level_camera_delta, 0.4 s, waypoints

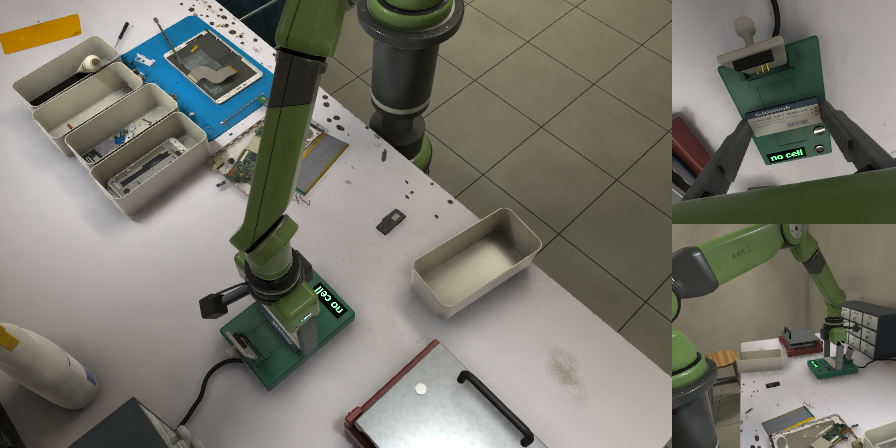R -83 744 301, 0 100 0, -65 0 76, 87. Camera 1533, -2 85 52, 100 2 0

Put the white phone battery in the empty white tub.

R505464502500493500494
